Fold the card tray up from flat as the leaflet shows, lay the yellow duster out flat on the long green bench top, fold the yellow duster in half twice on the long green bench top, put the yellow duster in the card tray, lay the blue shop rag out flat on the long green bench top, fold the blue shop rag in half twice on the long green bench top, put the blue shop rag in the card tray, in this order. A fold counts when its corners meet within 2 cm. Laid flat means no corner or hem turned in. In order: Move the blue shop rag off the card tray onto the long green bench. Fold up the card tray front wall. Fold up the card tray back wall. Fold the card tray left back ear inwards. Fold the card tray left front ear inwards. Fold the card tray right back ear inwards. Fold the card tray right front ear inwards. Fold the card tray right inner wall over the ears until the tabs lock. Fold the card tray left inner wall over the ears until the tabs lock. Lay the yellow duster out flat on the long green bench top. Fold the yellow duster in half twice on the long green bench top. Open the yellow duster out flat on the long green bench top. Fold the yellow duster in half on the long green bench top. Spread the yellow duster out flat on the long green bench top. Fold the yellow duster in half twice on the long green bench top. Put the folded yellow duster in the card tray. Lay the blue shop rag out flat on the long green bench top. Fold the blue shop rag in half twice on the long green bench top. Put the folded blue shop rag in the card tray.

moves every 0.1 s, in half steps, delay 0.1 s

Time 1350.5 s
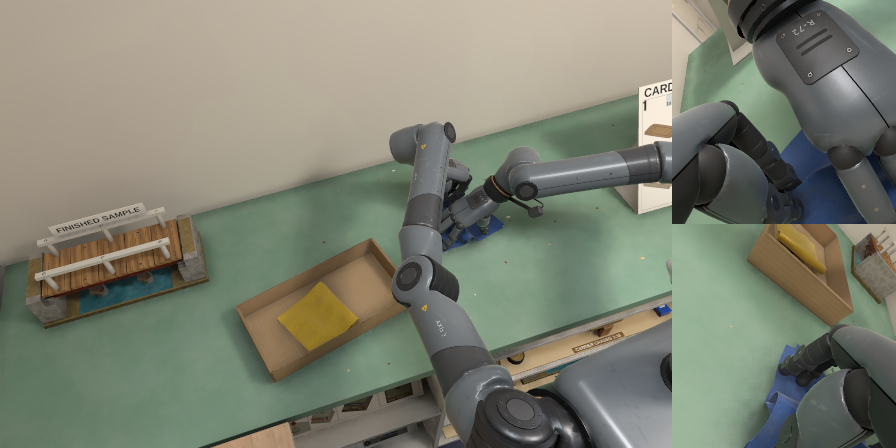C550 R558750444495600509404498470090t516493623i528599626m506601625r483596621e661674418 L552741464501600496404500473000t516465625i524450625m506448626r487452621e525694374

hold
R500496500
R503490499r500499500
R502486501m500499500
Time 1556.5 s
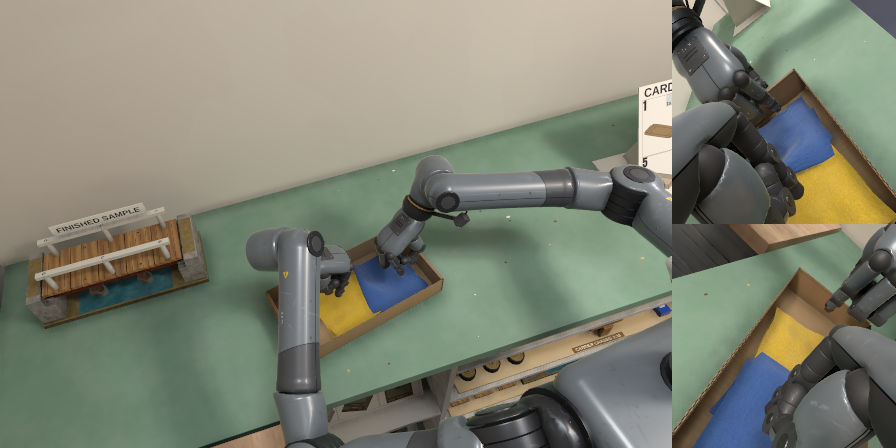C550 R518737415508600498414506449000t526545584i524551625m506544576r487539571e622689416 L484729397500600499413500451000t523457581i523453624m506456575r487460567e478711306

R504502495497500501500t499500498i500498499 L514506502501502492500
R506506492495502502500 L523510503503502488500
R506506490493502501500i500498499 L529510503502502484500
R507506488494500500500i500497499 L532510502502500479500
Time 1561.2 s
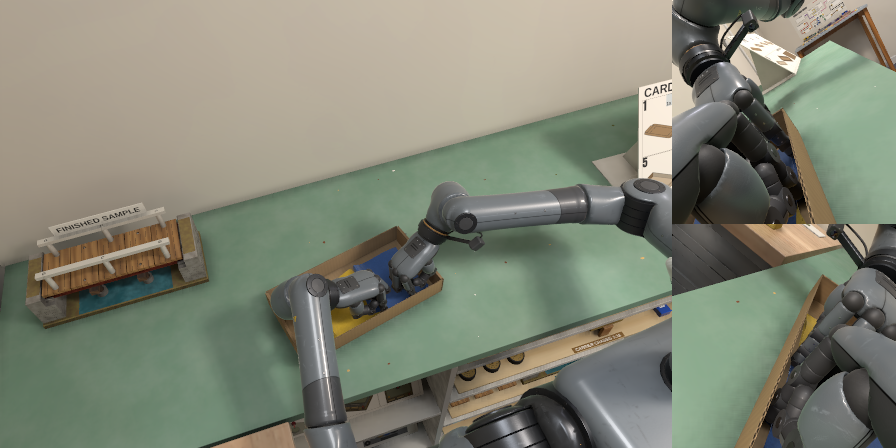C550 R524749406502599487414495449000t524544581i523547624m506544575r487540567e631698416 L506749397541590510420541456000t523457581i523453624m506456575r487460567e490729301

R500506500 L502508501
R500504500 L500506500
R500502500
R500502500 Li500498501
L500502500
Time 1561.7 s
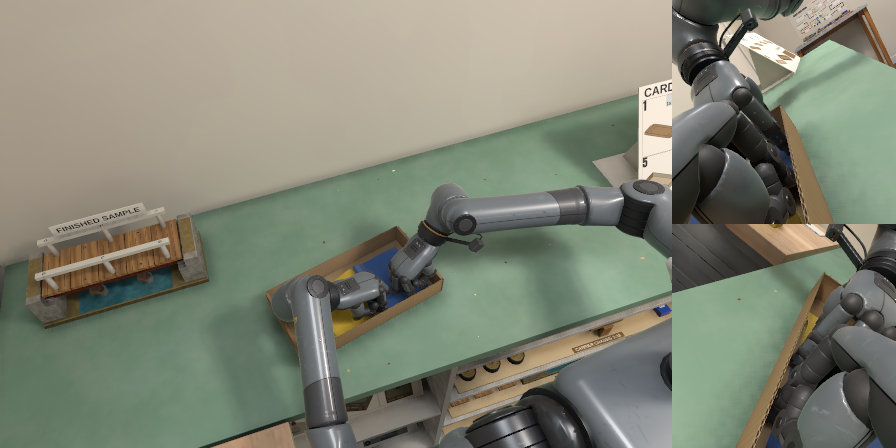C550 R524750406502599487414495449000t524544581i523547624m506544575r487540567e631698416 L507750397541590510420541456000t523457581i523453624m506456575r487460567e490730301

R500502500i500499500
Li500500499
L500502500
hold
Li500499500
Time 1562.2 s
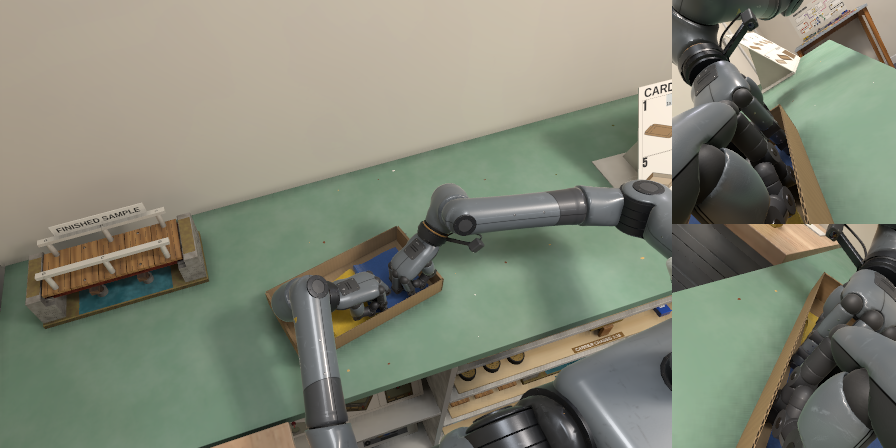C550 R524750406502599487414495449000t524544581i523547624m506544575r487540567e631699416 L507750397541590510420541456000t523457581i523453624m506456575r487460567e490730301

hold
Li500498501
R504502502503500497500
R505502504504500495500
R507502505503500493500 Li500500499
R507502505503500493500
R507502505505500493500
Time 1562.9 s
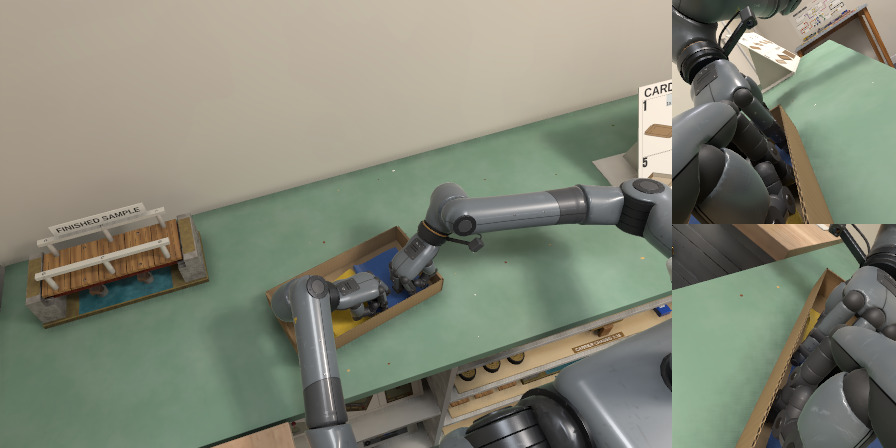C550 R525750407505599489414498449000t524544581i523547624m506544575r487540567e631697416 L507750397541590510420541456000t524456581i524452624m506456575r487460567e490730301

R506502507505500493500
R506502507505500493500 L500502500i500501500
R507502505503500493500
R507502505504500491500 Li500500499
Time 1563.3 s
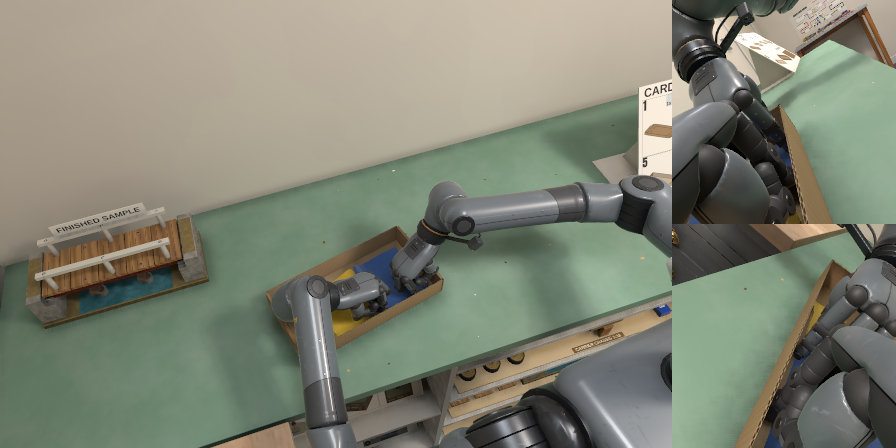C550 R526750408510599492414504449000t524544581i524548624m506544575r487540567e630696417 L507750397541590510420542456000t523457581i524452624m506456575r487460567e490730301

R506502507505500493500 Li500502499
Ri500498499
R503502503501500498500
Li500503499
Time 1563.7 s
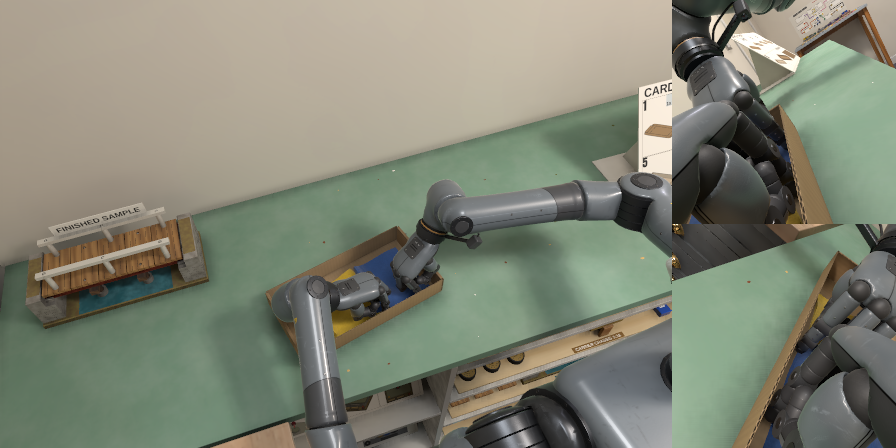C550 R527750409514599494414509449000t524544581i524548624m506544575r487540567e629694417 L507750397542590510420542456000t524456581i524451624m506456575r487460567e490730301

R500502500i500499500 Li500503499
Li500504499
Li500505498
Li500504499
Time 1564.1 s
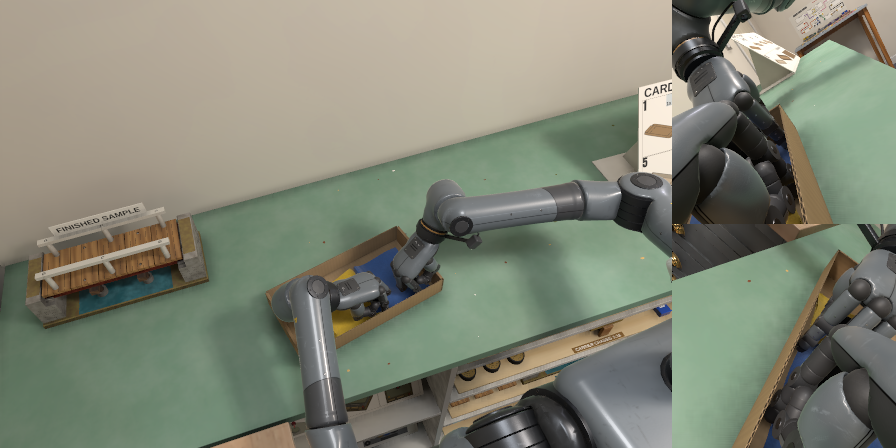C550 R527750409514599494414509449000t524544581i523547624m506544575r487540567e629694417 L507750397542590510420542456000t524456581i524452624m506456575r487460567e490730301

R502502501
R504502502502498496500
R506502502503500493500i500498499 Li500503499
R505502504505500493500
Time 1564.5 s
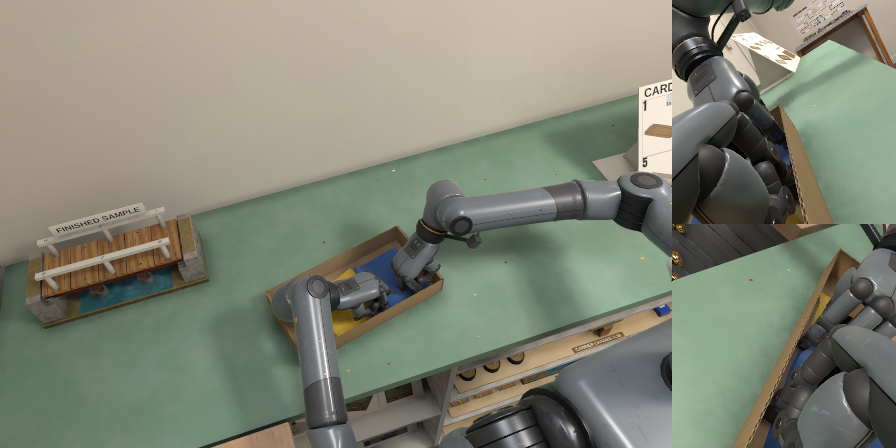C550 R528750409516599495415511449000t524544581i524548624m506544575r487540567e629694417 L507750397541590510420541456000t524456581i523453624m506456575r487460567e490730301

R505502504505500493500
R507502505505500493500i500499500 Li500503499
R507502505503500493500
R507502503504500491500
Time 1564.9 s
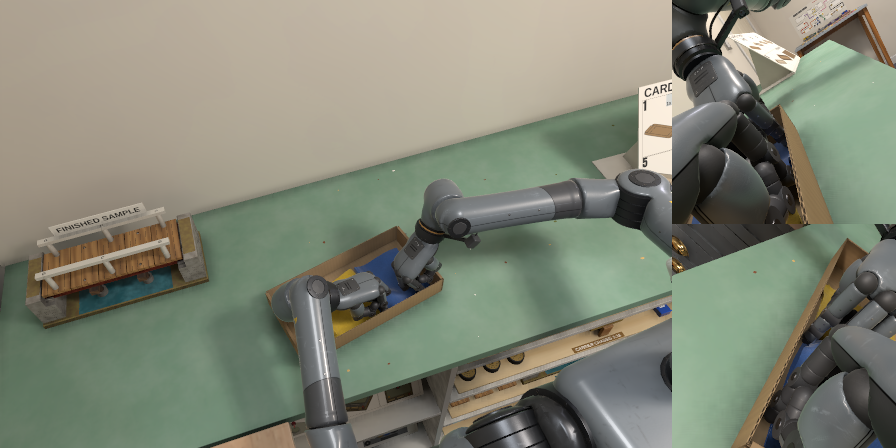C550 R529750410521598498415517450000t524544581i523547624m506544575r487540567e627692417 L507750397541590510420541456000t524456581i523453624m506456575r487460567e490730301

R506502502506500492500i500499499
R505502504505500493500
R507502505503500493500
R507502505503500493500i500500499
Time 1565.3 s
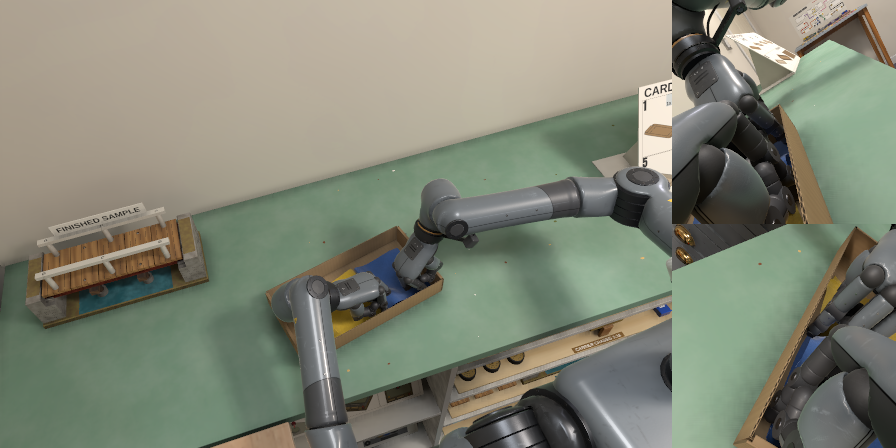C550 R531750411526596501416523450000t524543581i523547624m506544575r487540567e626691417 L507750397541590510420541456000t524456581i523453624m506456575r487460567e490730301

R506502502505500493500i500501500 Li500502499
hold
hold
Li500501500
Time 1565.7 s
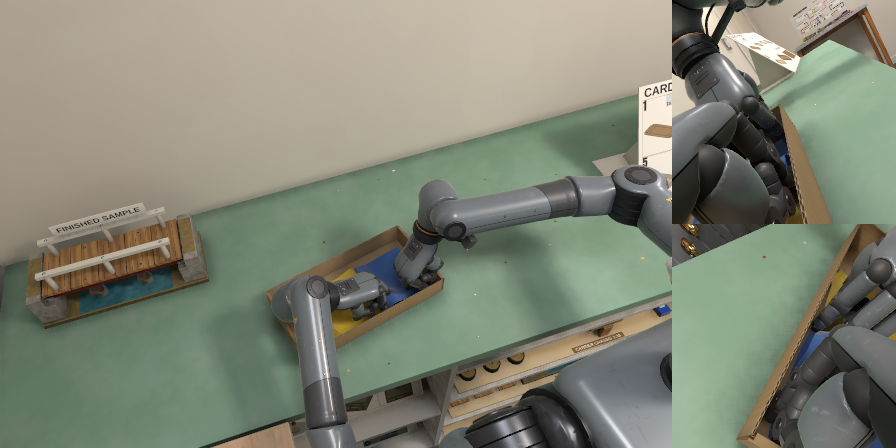C550 R532750411530595503417528451000t524544581i523547624m506544575r487540567e625690417 L507750397541590510420541456000t523457581i523453624m506456575r487460567e490730301

Ri500501501
hold
R501502503 Li500502499
R501500503i500499500 L500500500
R501496503i500501500 L500494500
R500490500 L500488500i500501500
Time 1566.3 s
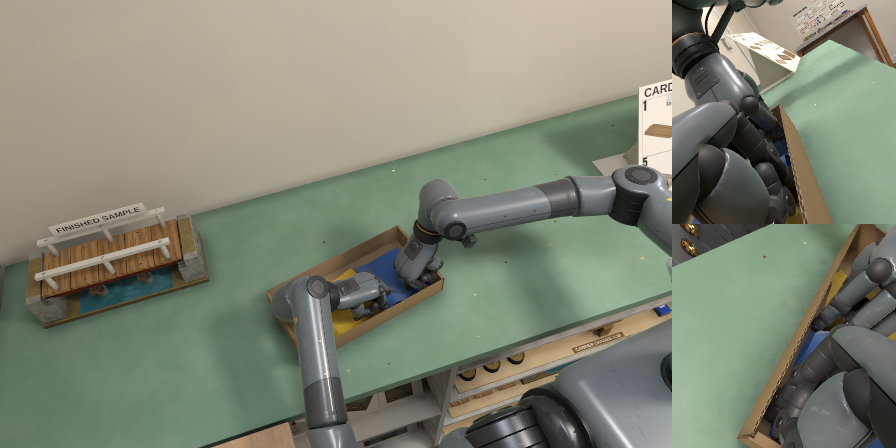C550 R532750411530595503417528451000t524545580i523547624m506544575r487540567e625690417 L507750397541590510420541456000t523457581i523453624m506456575r487460567e490730301

R498484499i500500501 L500478500i500499500
R500478500i500497499 L500472500499500502500
R499476502i500498499 L497470501498500504500
R498478504i500499500 L493472501497500507500i500499501
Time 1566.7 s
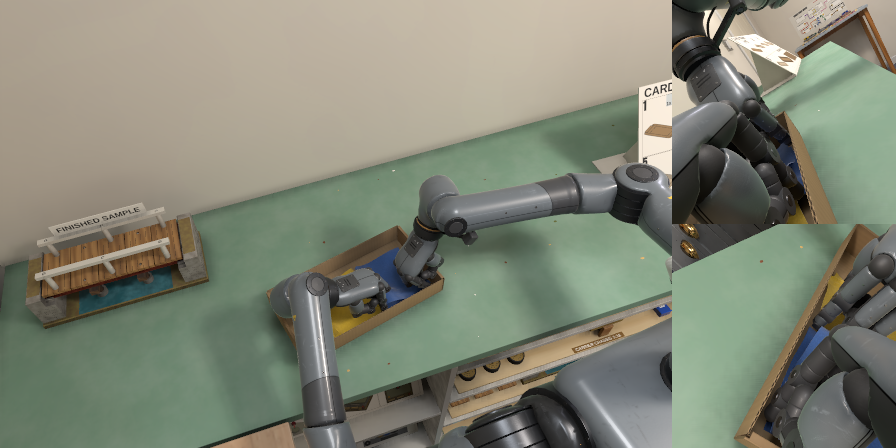C550 R532747411530595503417528451000t524544580i524548624m506544575r487540567e625688417 L506746397541591510420541456000t523457581i523454624m506456575r487460567e489729301

R495480507 L490472502498498510500
R494480508 L488474502497498512500
R492482510 L485476500496500514500
R489486511502498501500 L483478499496500514500
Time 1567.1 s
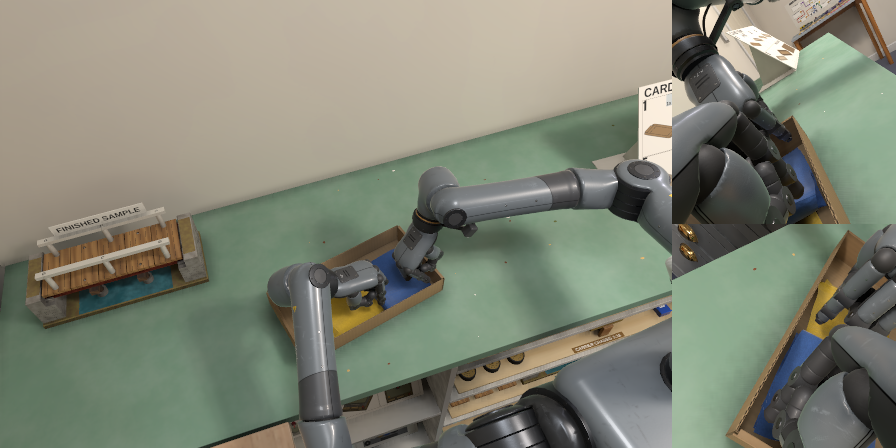C550 R531742413530595503417528451000t524544581i524547624m506544575r487540567e624686417 L504740397535593509418534454000t524456581i524453624m506456575r487460567e487725302

R486488512501498503500 L480482500497498512500i500501500
R484490513502500505500 L476486501495498511500
R482494512502500505500 L476486501496500514500
R483496510502498505500 L477486499496500514500
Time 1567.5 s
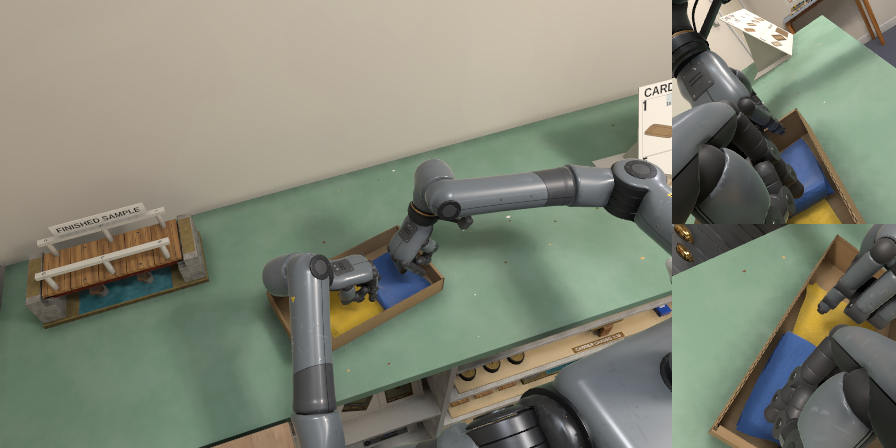C550 R528740415528596504417527451000t524544581i524547624m506544575r487540567e622685417 L499736397526596506416525453000t524456581i524452624m506456575r487460567e484721303

R483496510502498505500 L477488499497500512500
R483494510502500505500 L475488498497500512500
R481494509503500503500 L475488498496500514500
R481496509505498504500 L477488499496498514500
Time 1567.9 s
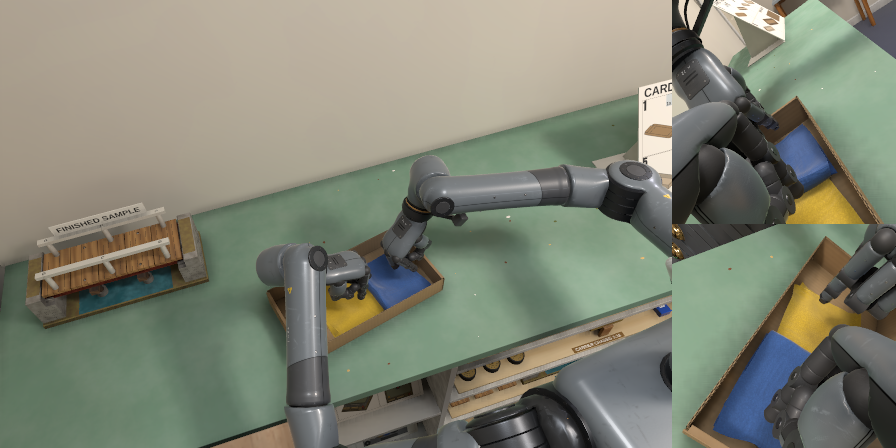C550 R524739418525597506417524450000t524544581i524547624m506544575r487540567e619685416 L494734397516599504414516452000t524456581i524452624m506456575r487460567e481718304

R482496512504498506500 L477486499496498514500
R483496510502498505500 L477488499497500512500
R483496510502500505500 L478488500497500512500
R485496509502500505500 L480490500498500510500
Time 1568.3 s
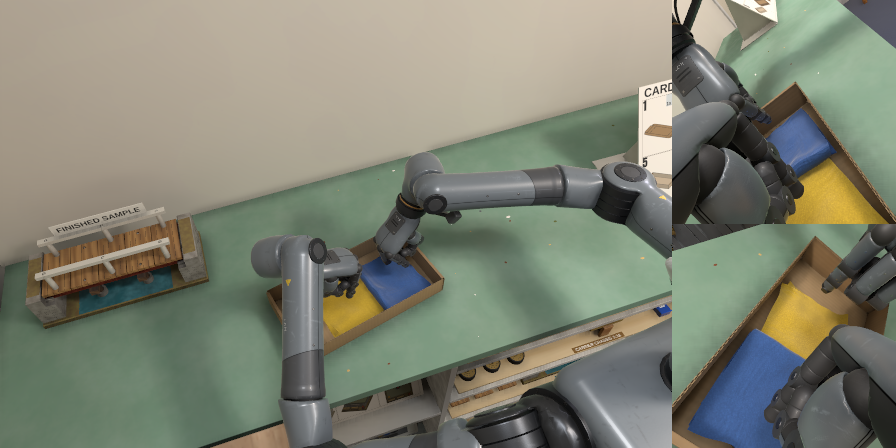C550 R520738420521597509417523450000t524544581i524547624m506544575r487540567e616685415 L488731397507600501413506451000t524456581i524452624m506456575r487460567e479714305

R489496506 L486492498497500507500
R492498503501498503500 L490494498498500506500
hold
L498500499
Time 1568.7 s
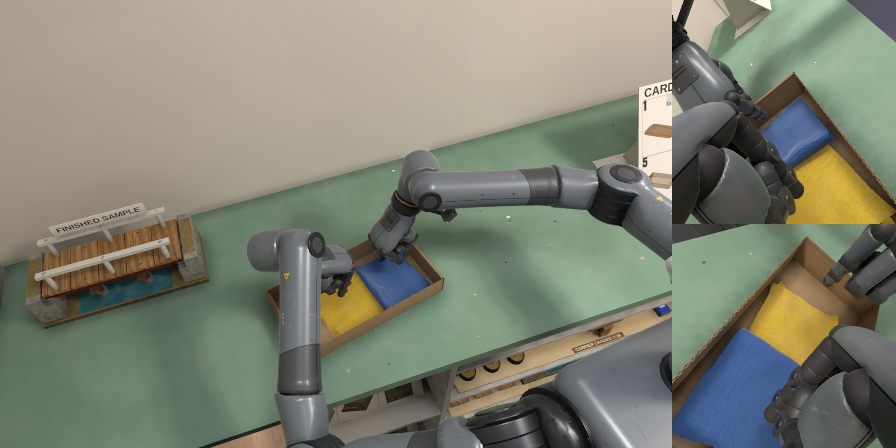C550 R517737422519598510416521450000t524544581i524547624m506544575r487540567e614685414 L485729397501600500413500451000t524456581i524452624m506456575r487460567e478711306

R500500500
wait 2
R502502494498502499500
R506504490
R511508485496502500500e510500506
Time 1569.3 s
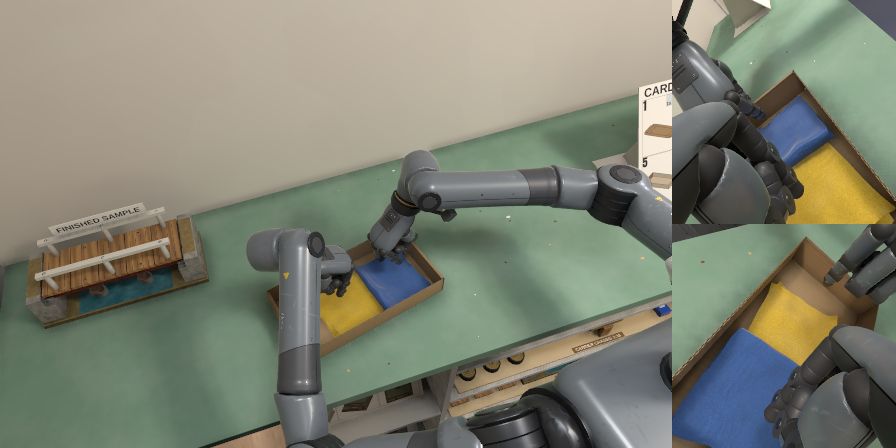C550 R517737421519598509416521450000t524544581i524547624m506544575r487540567e614685414 L484729397500600500413500451000t524456581i524452624m506456575r487460567e478711306

R512510481494502500500
R511512479492502499500
R512514477492502499500
R511512479492502499500
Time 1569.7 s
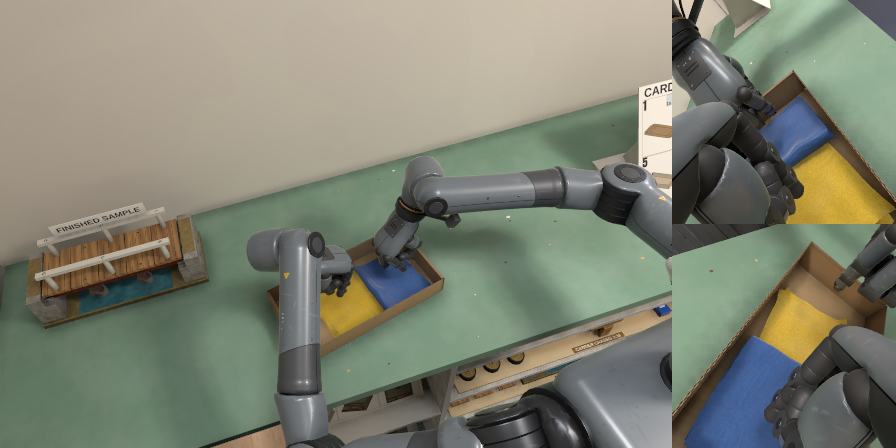C550 R519740417519598505415519450000t524544581i524547624m506544575r487540567e617686415 L484729397500600500413500451000t524456581i524452624m506456575r487460567e478711306

R511512479
R508516482494500498500
R507518483
R505520489
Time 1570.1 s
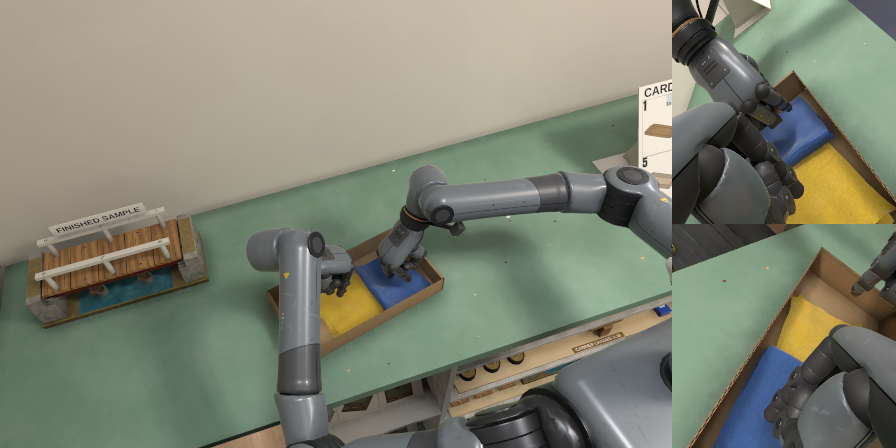C550 R521743413520598500415518450000t524544581i524547624m506544575r487540567e619688415 L484729397500600500413500451000t524456581i524452624m506456575r487460567e478711306

R503520493
R502516494
R502512496
hold
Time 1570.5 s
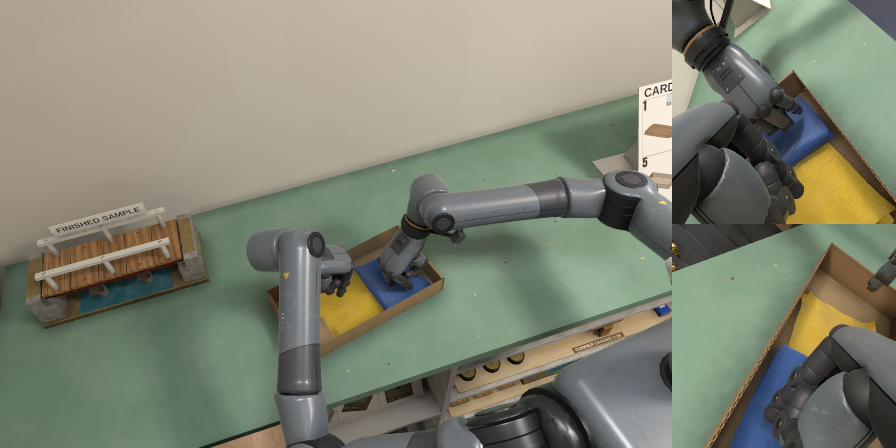C550 R522747411521598499415518450000t524544581i524547624m506544575r487540567e620691415 L484729397500600500413500451000t524456581i524452624m506456575r487460567e478711306

hold
hold
R500502500
R500508500
R502512501
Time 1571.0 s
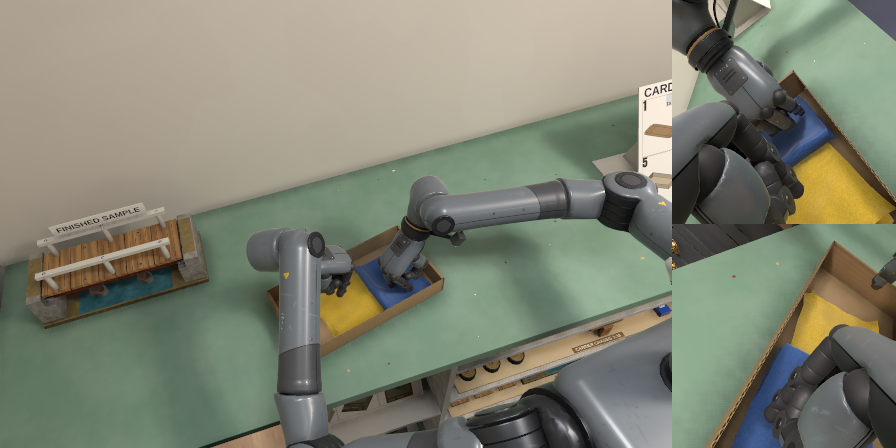C550 R522748411521598500415518450000t524544581i524547624m506544575r487540567e620691415 L484729397500600500413500451000t524456581i524452624m506456575r487460567e478711306

R502510501
R500506500
hold
hold
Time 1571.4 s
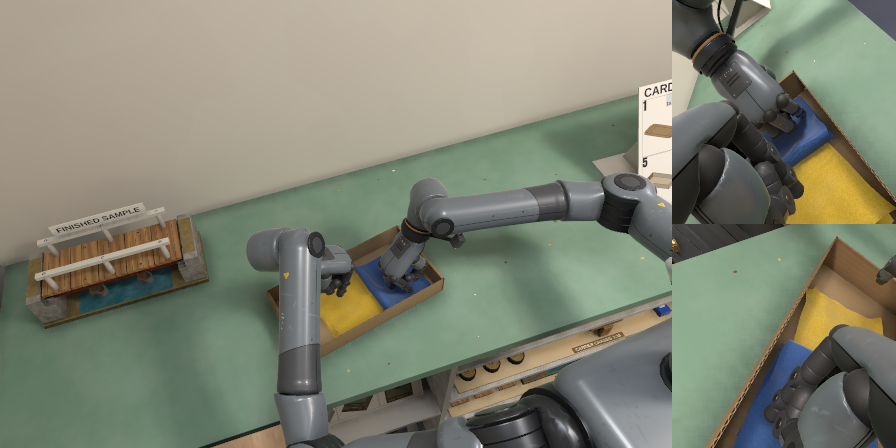C550 R522749411521598500415518450000t524544581i523547624m506544575r487540567e620692415 L484729396500600500413500451000t524456581i524452624m506456575r487460567e478711306

R500502500498502499500
R502502501
R506502502500500500500
R507502503
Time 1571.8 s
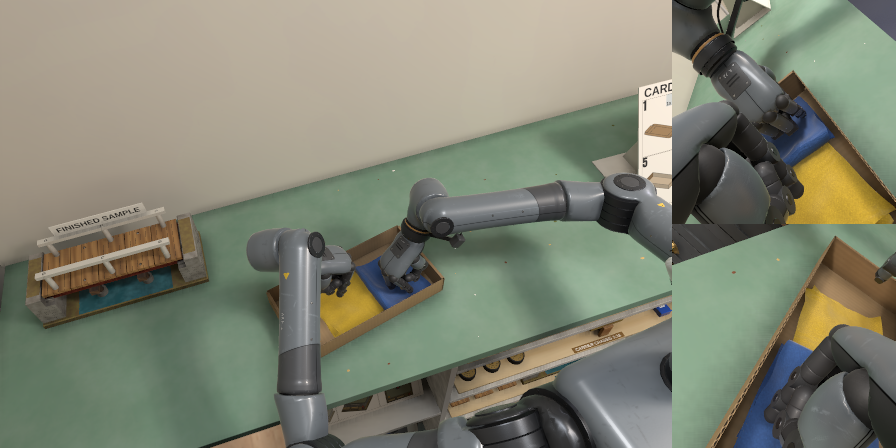C550 R522750411521598499415517450000t524544581i523547624m506544575r487540567e620692415 L484729396500600500413500451000t524456581i524452624m506456575r487460567e478711306

R509502504i500499500
R509502504
R508502506
R508502506
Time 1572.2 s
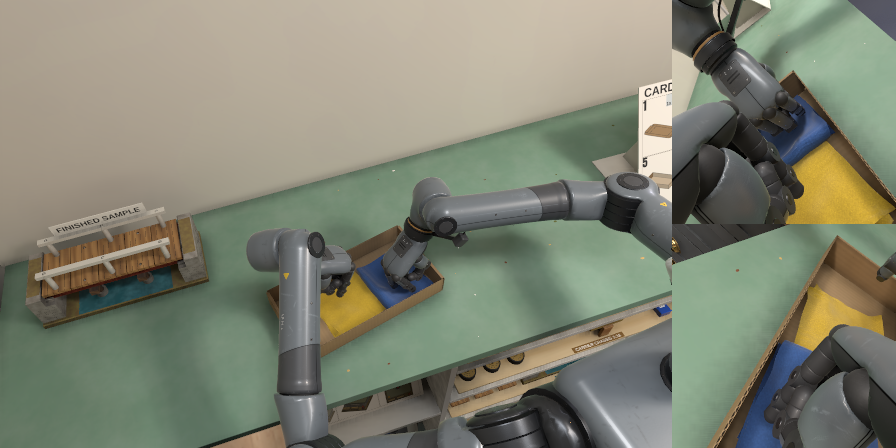C550 R524750411521598499415517450000t524544581i523547624m506544575r487540567e621692415 L484729396500600500413500451000t524456581i524452624m506456575r487460567e478711306

R508500506
R509500504
R507502503
R505502504
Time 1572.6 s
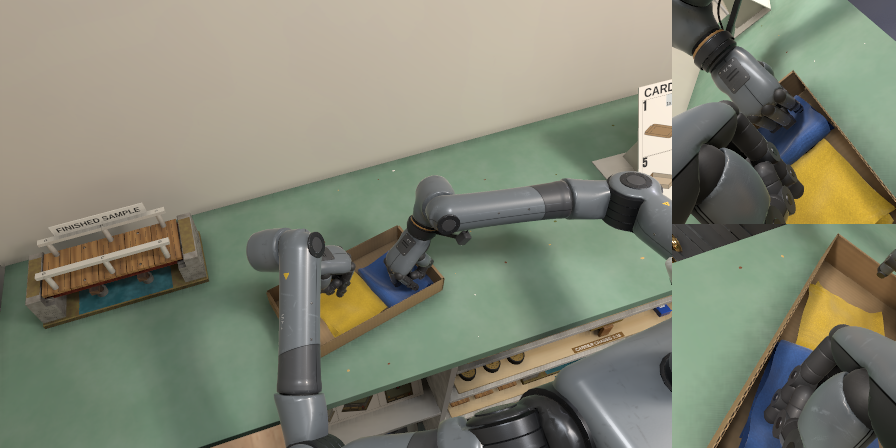C550 R525750412521598499415517450000t524544581i523547624m506544575r487540567e623692416 L484729397500600500413500451000t524456581i524452624m506456575r487460567e478711306

R503500503
hold
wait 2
R502502501
R503502503
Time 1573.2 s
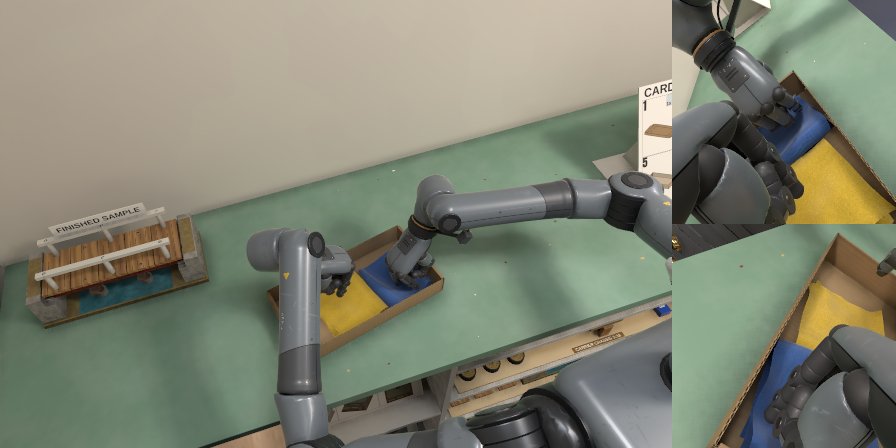C550 R526749413521598499415518450000t524544581i523547624m506544575r487540567e624692416 L484729397500600500413500451000t524456581i524452624m506456575r487460567e478711306

R504500506
R504500506
R505502504
R503502503i500499500
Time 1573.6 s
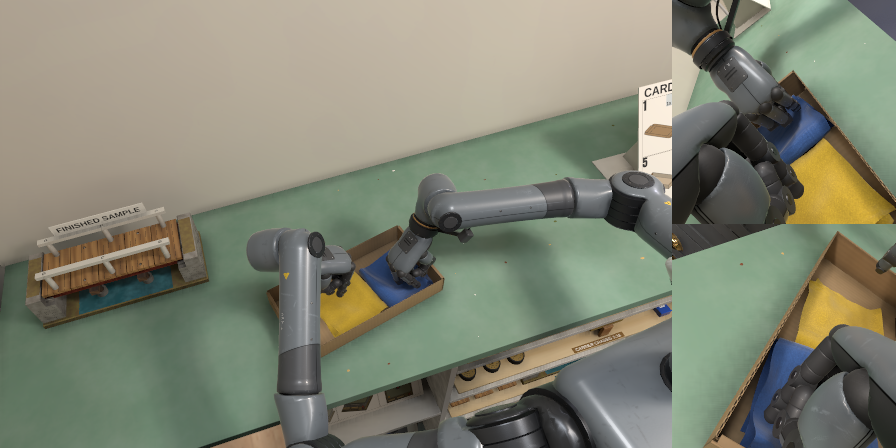C550 R526749414521598499415518450000t524544581i523547624m506544575r487540567e624692416 L484729397500600500413500451000t524456581i524452624m506456575r487460567e478711306

hold
hold
R502502501
hold
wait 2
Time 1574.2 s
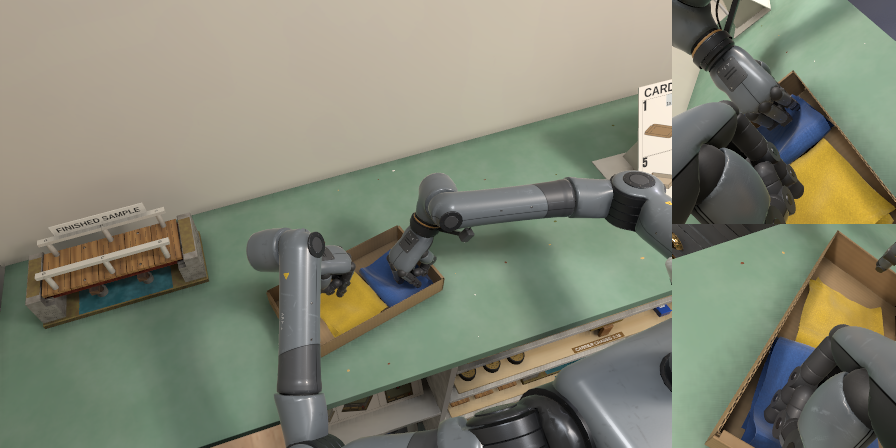C550 R527750414521598499415518450000t524544581i523547624m506544575r487540567e625692416 L484729396500600500413500451000t524456581i524452624m506456575r487460567e478711306

hold
hold
R500496500
R500490500
R499484502
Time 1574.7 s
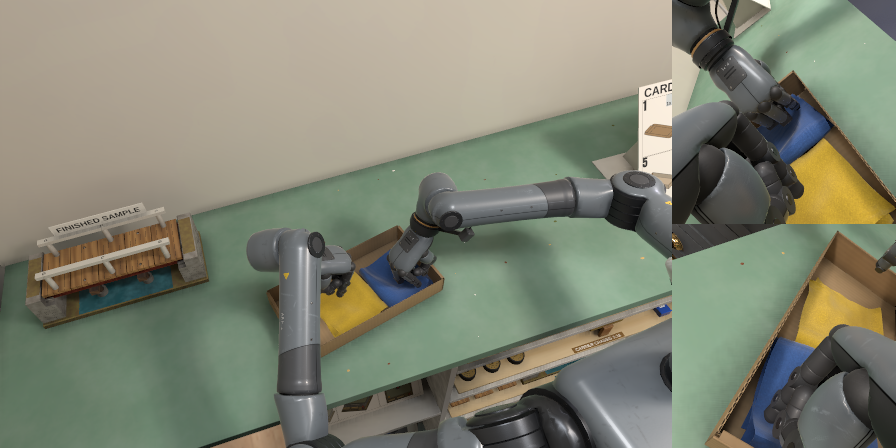C550 R527749414521598499415518450000t524544581i523547624m506544575r487540567e624692416 L484729397500600500413500451000t524456581i524452624m506456575r487460567e478711306

R497480501i500499500
R494480500503500499500i500499500
R491482501i500499500
R488484504503500497500i500499500
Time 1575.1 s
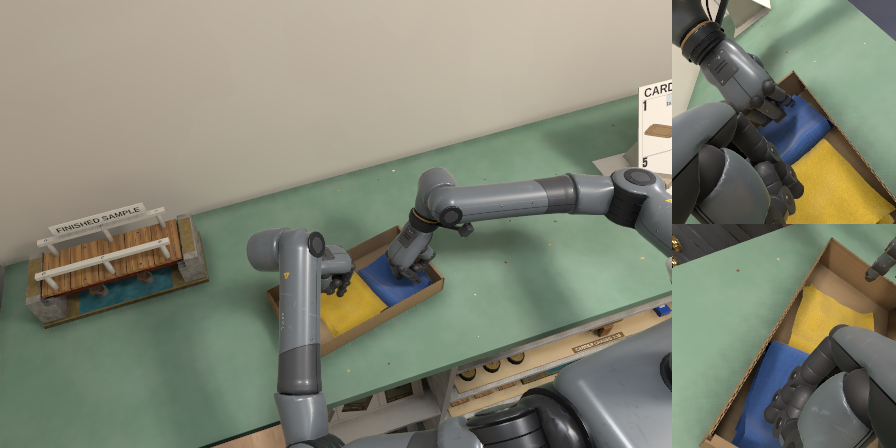C550 R526745414521598500415518450000t524544581i524547624m506544575r487540567e624691416 L484729397500600500413500451000t524456581i524452624m506456575r487460567e478711306

R483486504506498496500i500499500
R483486504506498496500
R484488502506498496500
R483488504506500496500
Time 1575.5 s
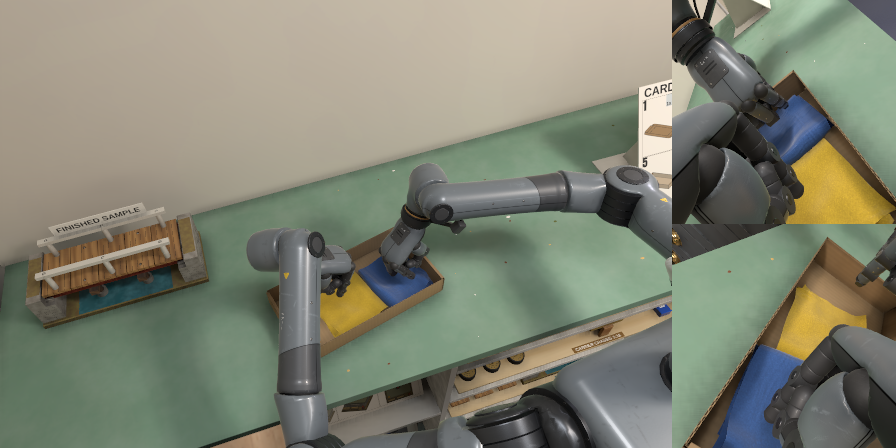C550 R523742415524597504416523450000t524544581i523547624m506544575r487540567e619688415 L484729397500600500413500451000t524456581i524452624m506456575r487460567e478711306

R483488504506500496500
R485488505506500496500
R486488503506498496500
R486488503505498498500
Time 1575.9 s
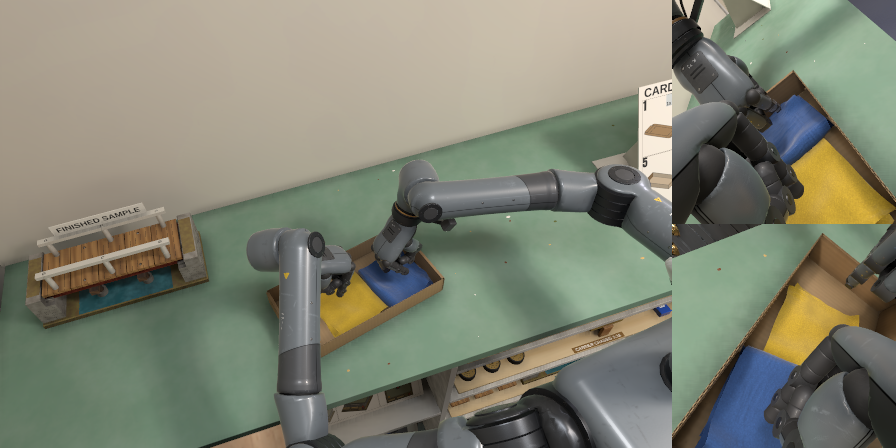C550 R519740416527596508417527451000t524544581i523547624m506544575r487540567e614685414 L484729397500600500413500451000t524456581i524452624m506456575r487460567e478711306

R486488503505498498500
R488492502505500498500
R493494501
hold
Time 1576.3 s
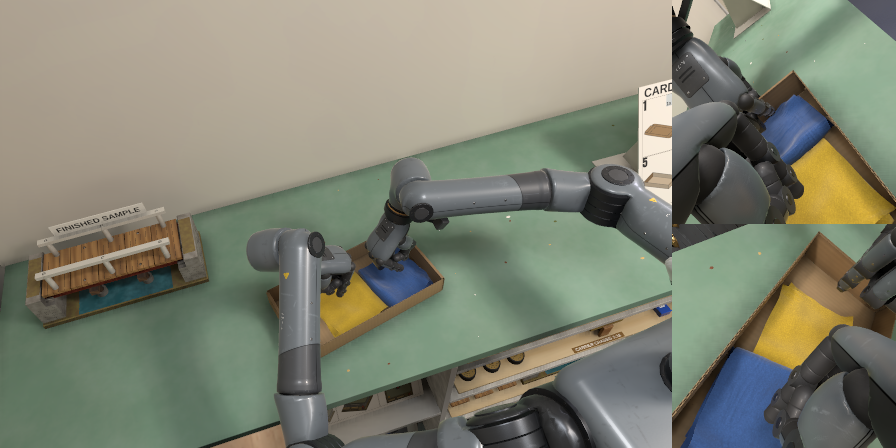C550 R517737417529595512418531452000t524544581i523547624m506544575r487540567e610683412 L484729397500600500413500451000t524456581i524452624m506456575r487460567e478711306

hold
R500500500
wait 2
L500504496500500496500
L498508490500500489500
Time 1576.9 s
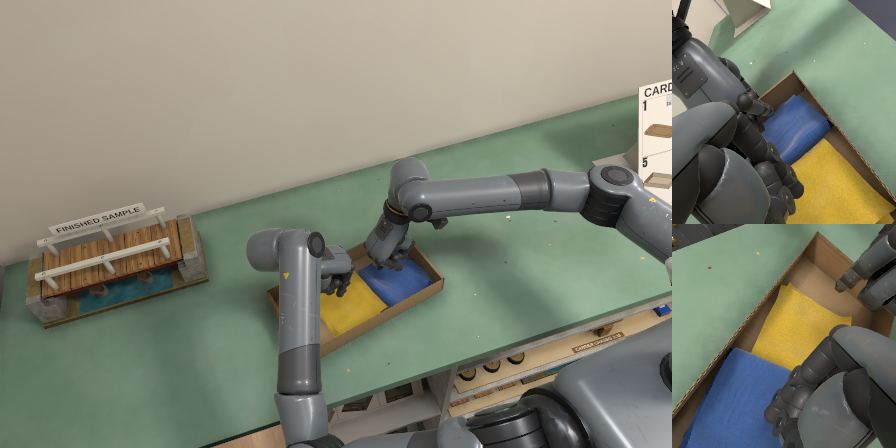C550 R516737417529595512418531452000t524544581i523547624m506544575r487540567e609683411 L484729396501600500413500451000t524456581i524452624m506456575r487460567e478711306

L498514484500502485500
L497516481500502480500
L498518480498502478500
L496518479500502478500
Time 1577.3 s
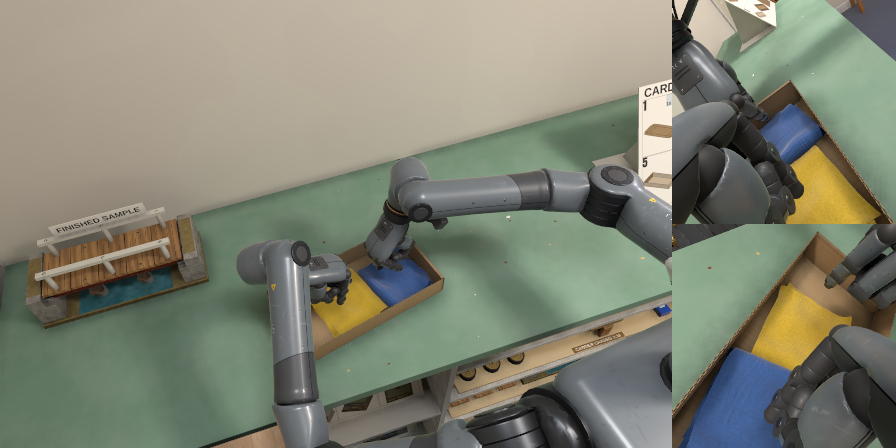C550 R516737417528595512418531452000t524544581i523547624m506544575r487540567e609683412 L484732393513599499413511452000t524456581i524452624m506456575r487460567e479714304

L497520477500502478500
L497520477498502478500
L498520480498502478500
L498520480500502480500
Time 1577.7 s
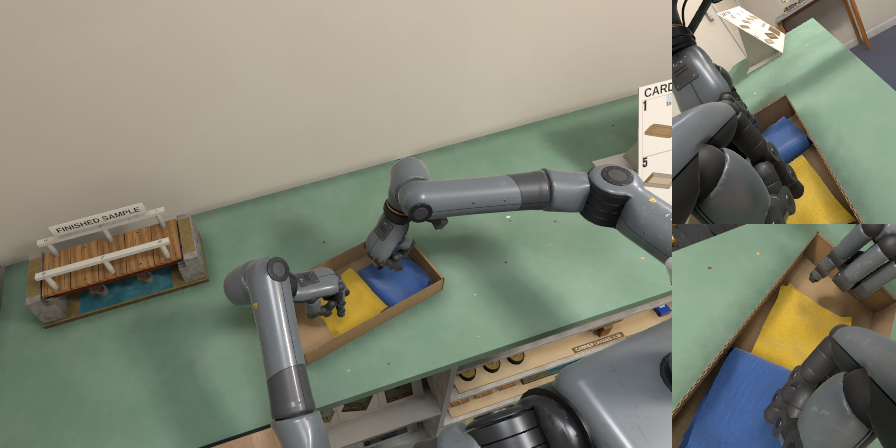C550 R516737417528595512418530452000t524544581i523547624m506544575r487540567e609683412 L484737388529596499415525453000t524456581i524452624m506456575r487460567e481717301

L499524482500502485500
L502526486499502491500
L503526488500500496500
L504524491
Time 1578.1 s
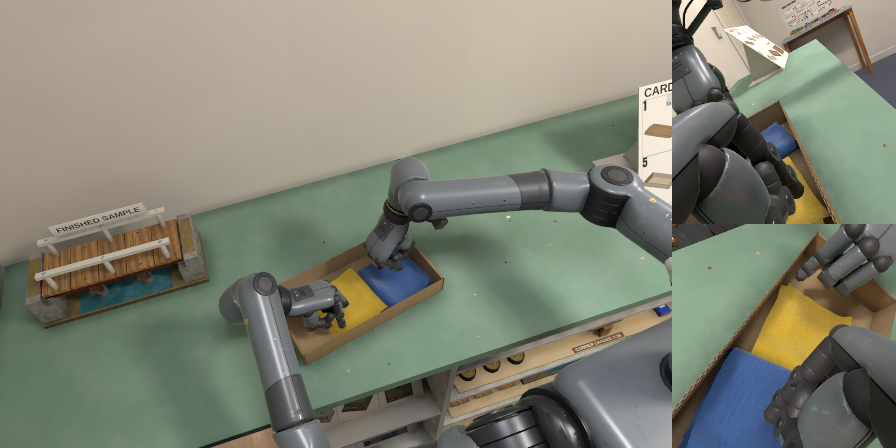C550 R516737417529595512418531452000t524544581i523547624m506544575r487540567e609683412 L484742385538592498418533454000t524456581i524452624m506456575r487460567e483720300

L503522493
L503522493
L502516494
L503512497
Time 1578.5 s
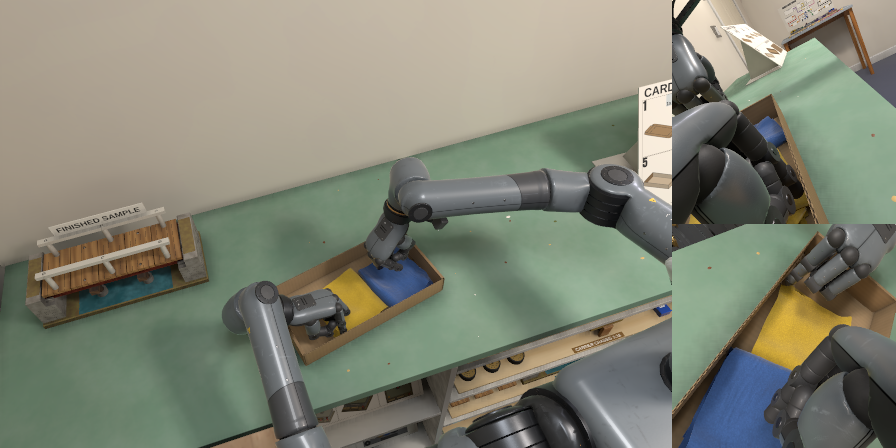C550 R516737417528595512418531452000t524544581i523547624m506544575r487540567e609683412 L485747383539592499418534454000t524456581i524452624m506456575r487460567e484722298

hold
hold
hold
L501504498
L502508496
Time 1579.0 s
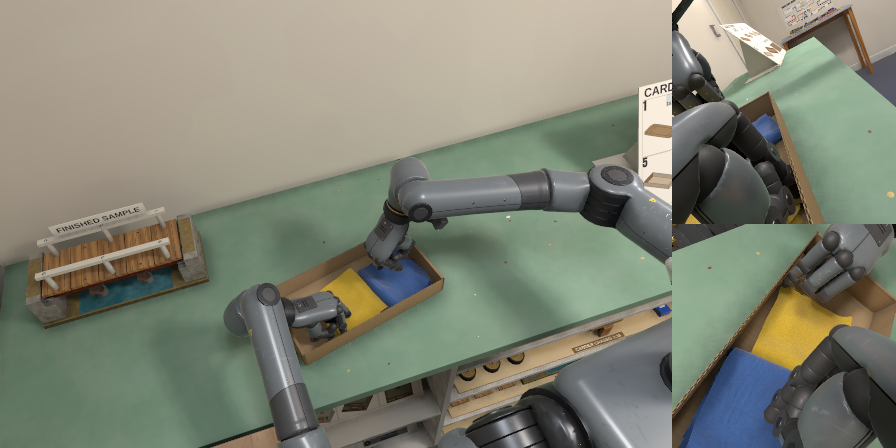C550 R516737417529595512418531452000t524544581i523547624m506544575r487540567e609683412 L485748383539592499418534454000t524456581i524452624m506456575r487460567e484723297

L502510496
L501506498
L502504501
L502504501
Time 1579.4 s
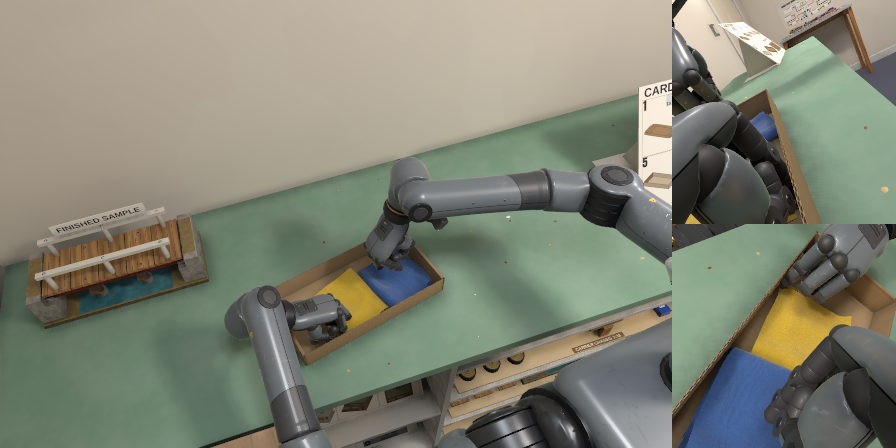C550 R516737417529595512418531452000t524544581i523547624m506544575r487540567e609683412 L485749382539592499418534454000t524456581i524452624m506456575r487460567e485723297

L500502500
hold
hold
hold
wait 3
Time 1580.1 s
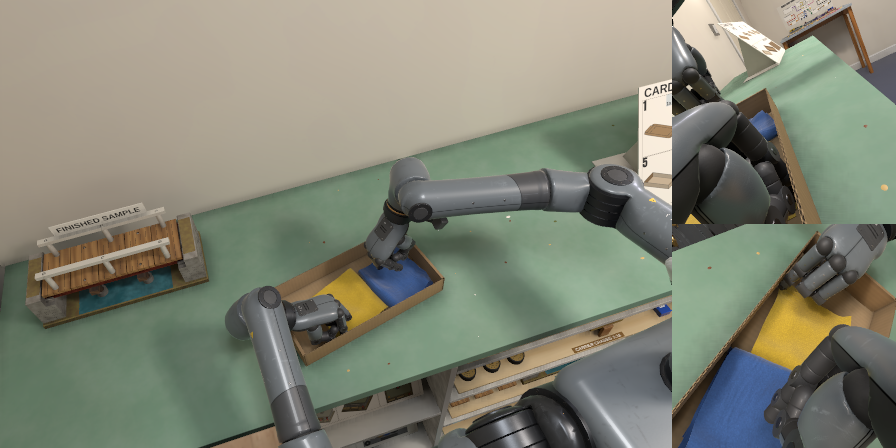C550 R516737417528595512418531452000t524544581i523547624m506544575r487540567e609683412 L485750382539592499418534454000t524456581i524452624m506456575r487460567e485723297

L500502500
L500504500
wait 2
L500502500
L498502499
L496502498
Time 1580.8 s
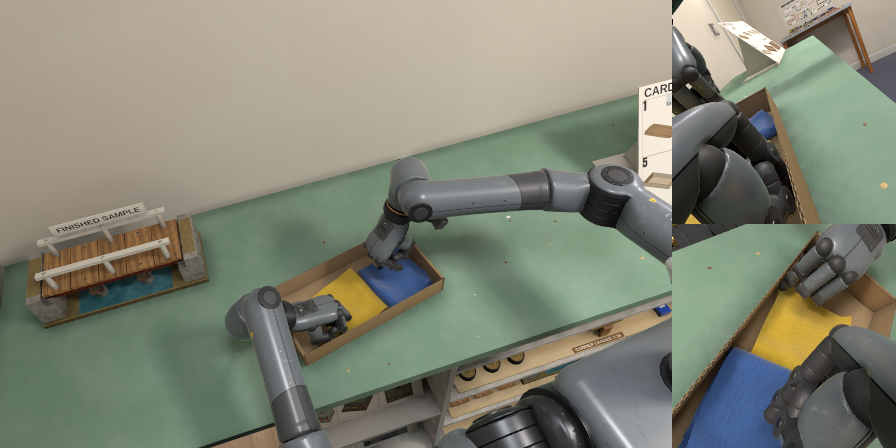C550 R516737417528595512418531452000t524544581i523547624m506544575r487540567e609683412 L485750382539592499418534454000t524456581i524452624m506456575r487460567e485723297

L494502498
L494500498
L493500497i500502499
L493502497
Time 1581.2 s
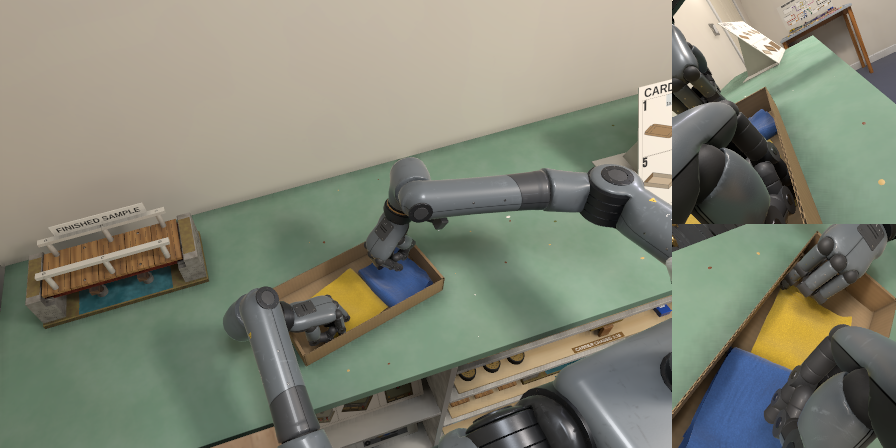C550 R516737417528595512418530452000t524544581i523547624m506544575r487540567e609683412 L484750382539592499418534454000t524456581i524452624m506456575r487460567e485723297

L494502498i500502499
L496500498
L496500498i500500501
Li500501500
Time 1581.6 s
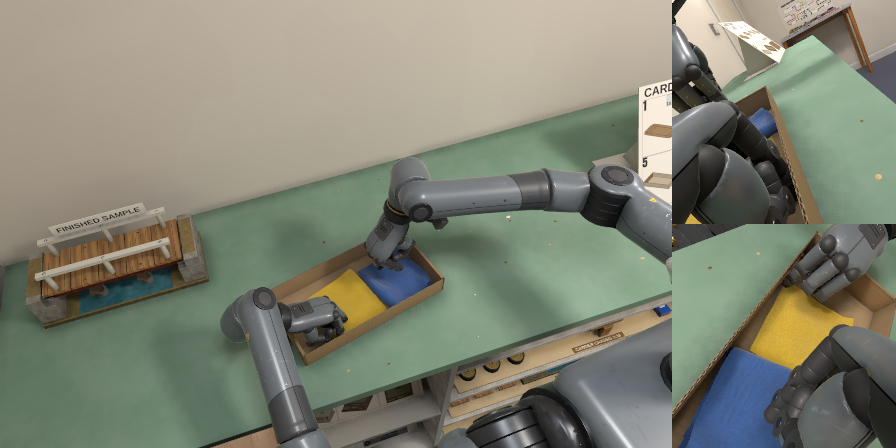C550 R516737417528595512418530452000t524544581i523547624m506544575r487540567e609683412 L483750382539592499418534454000t524456581i523453623m506456575r487460567e485723297

hold
Li500502499
Li500502499
hold
hold
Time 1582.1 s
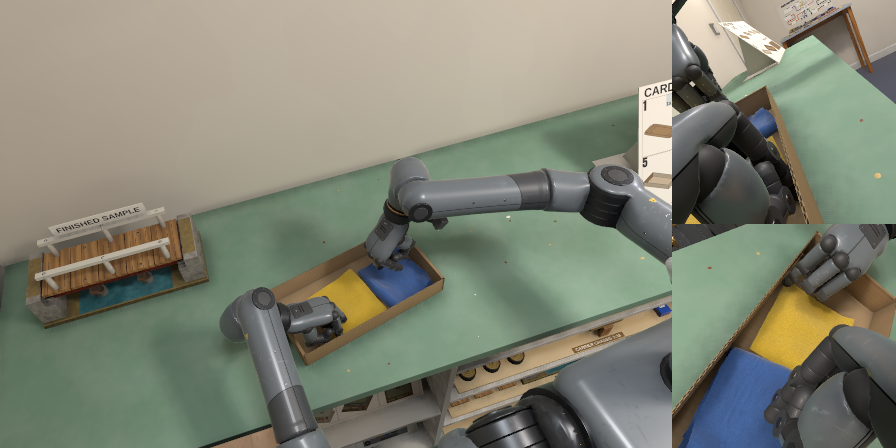C550 R516737417528595512418531452000t524544581i523547624m506544575r487540567e609683412 L483750381539592499418534454000t524456581i523454623m506456575r487460567e485723297

Li500502500
L500498500
L500494500
L502488501i500501500
